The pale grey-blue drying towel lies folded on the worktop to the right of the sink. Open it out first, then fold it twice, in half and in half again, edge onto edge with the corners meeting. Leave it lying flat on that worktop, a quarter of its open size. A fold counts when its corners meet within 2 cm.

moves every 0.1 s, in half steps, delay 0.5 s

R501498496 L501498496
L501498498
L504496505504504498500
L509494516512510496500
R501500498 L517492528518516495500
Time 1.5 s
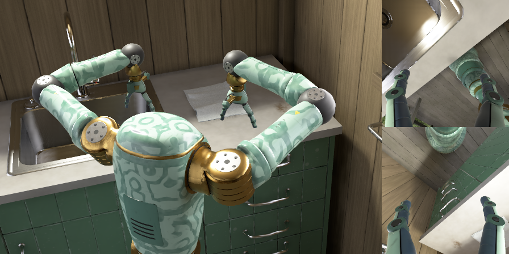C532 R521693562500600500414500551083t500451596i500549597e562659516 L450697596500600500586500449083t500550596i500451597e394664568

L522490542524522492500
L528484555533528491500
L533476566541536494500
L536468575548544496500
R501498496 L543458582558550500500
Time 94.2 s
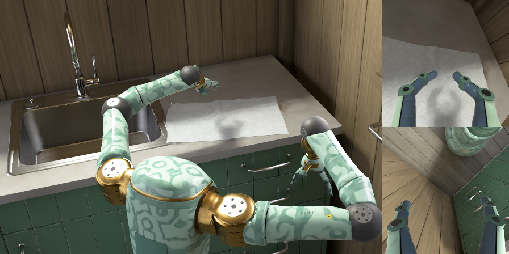C532 R564720521500600500414500551083t500450596i500549597e579701464 L506712646535563569592462488018t500514596i500485597e435694588

L575540457506504509500
L575540457506502509500
L575540457505504511500
L575540457505504511500
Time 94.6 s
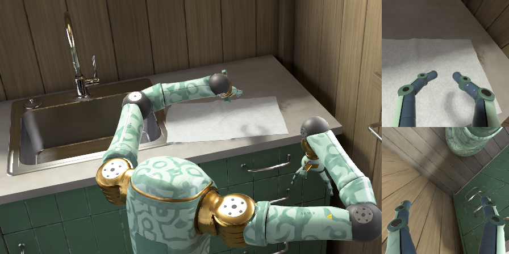C532 R564720521500600500414500551083t500450596i500549597e579701464 L524713635527562574596483479018t500514596i500485597e451690586

L574540458507504512500
L557530466
L524514482
L501502496502500501500
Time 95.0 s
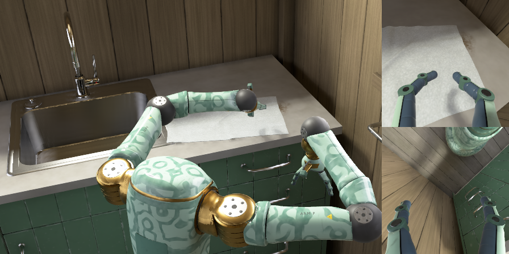C532 R564721521500600500414500551083t500450596i500549597e579701464 L541722626524560576597492476018t500514596i500485597e468693582

hold
hold
L508508496
L517520492
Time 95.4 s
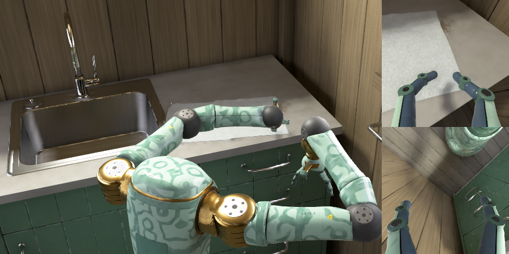C532 R564721521500600500414500551083t500450596i500549597e579701464 L557730617521559578596500473018t500514596i500485597e485700572

L517522492
L512522493
L504520498
L498516499
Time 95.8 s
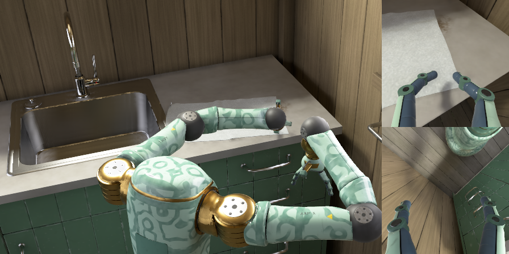C532 R564720521500600500414500551083t500450596i500549597e579701464 L558731617521559578596501473018t500514596i500485597e487701571

L497508498
hold
hold
Lt500496500i500504500
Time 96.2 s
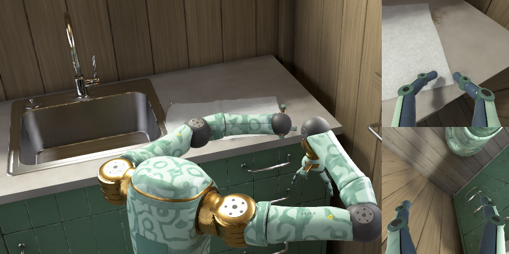C532 R564721521500600500414500551083t500450596i500549597e579701464 L562736616521559578596501473018t500514596i500485597e491704567

hold
Li500504500
Lt500495500i500505500
Li500505500
